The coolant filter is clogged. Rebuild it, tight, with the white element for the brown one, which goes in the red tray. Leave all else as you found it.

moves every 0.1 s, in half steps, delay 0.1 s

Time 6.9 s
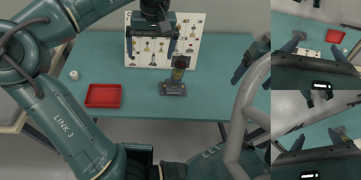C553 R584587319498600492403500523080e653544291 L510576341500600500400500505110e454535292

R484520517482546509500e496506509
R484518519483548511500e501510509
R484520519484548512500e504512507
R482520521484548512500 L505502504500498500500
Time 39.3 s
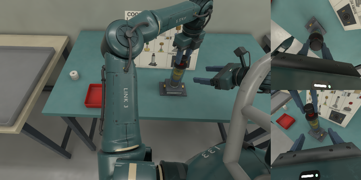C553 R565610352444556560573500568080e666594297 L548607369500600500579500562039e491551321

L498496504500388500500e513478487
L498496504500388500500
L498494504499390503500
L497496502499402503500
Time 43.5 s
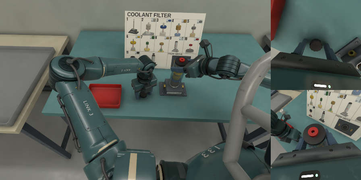C553 R544617372443556560573500568056e646598314 L508657357500600500592500540061e453572316

R500426500 L498452501500512500500
R500420500 L495436503500524500500
R500418500 L492424505500538500500
R500418500e490452504 L490416506500552500500
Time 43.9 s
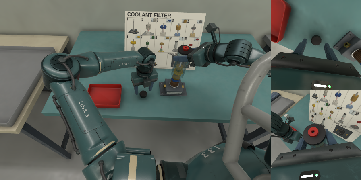C553 R544599372443556560573500568056e644590315 L507645358500600500596500528061e451568314

R500418500e488450503 L490414506500562500500
R500420500e491456501 L488416507500568500500
R500434500e491466501 L489416509500570500500
R500452500e491476501 L489416509500568500500
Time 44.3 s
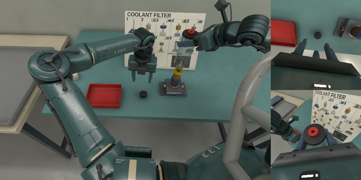C553 R544582372443556560573500568056e642580316 L505626360500600500598500481061e449563311

R500470500e493482500 L488422507500562500500
R500486500 L490432506500556500500
R501496502 L493450504500542500500
L495468503501528502500
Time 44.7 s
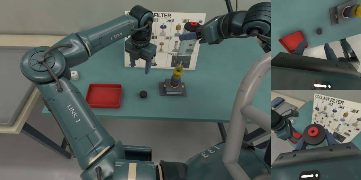C553 R544577372443556560573500568056e641576316 L503610361501600500581499441061e449559309

L498484501501514502500
L500496500500504500500
hold
hold
hold
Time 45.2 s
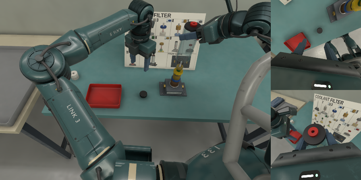C553 R544577372443556560573500568056e641576316 L502607361500600500575500433061e449558308

R507496503 L503498501500506500490
R517494508500502500500 L508494502500514500500
R535494514500504500500 L518486503500524500500
R548498520500506500500 L526480505500536500500e523488511
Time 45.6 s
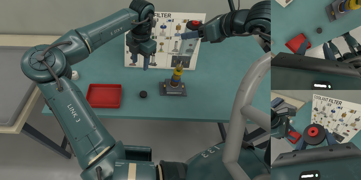C553 R546576373444556561574500568056e641576315 L503607362500600500570500428051e450558309

R558512525500508500500 L535474507500550500500e530486514
R562528528500510500500 L542472507500562500500e536488520
R559548527500510500500 L547474508500566500500
R552566524500510500500 L550476509500568500500
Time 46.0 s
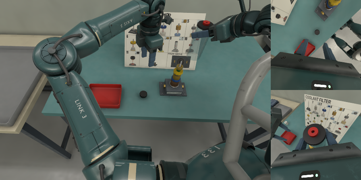C553 R559580379448556564578500563056e648579312 L511601363500600500536500407051e456556312

R545582519500510500500 L551482511500568500500
R538590516500510500500 L552488512500568500500
R536594516500510500500 L554496511500570500500
R536594516500510500500 L556500510502570499500
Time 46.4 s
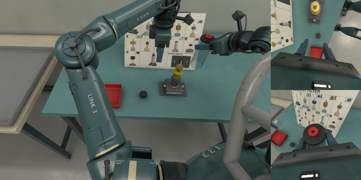C553 R568598383453556568582500557056e655588308 L523597366500600499486499401051e465556317

R536592516500510500500 L557504509502568499500
R535590514500510500500 L556508510500568500500e550504516
R529582513500510500500e510530486 L554514511500568500500
R522572510 L553518509502568499500
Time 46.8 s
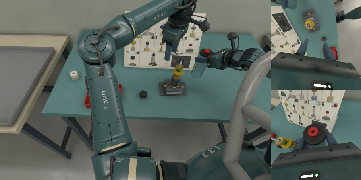C553 R576618386458556571586501551056e659598304 L535599368500600499438499421051e476557322

R515556505499504498500 L547520508502562499500
R511544503 L540518508500554500500
R504528502500502500500 L532516506500544500500
R500516500 L524512504500532500500
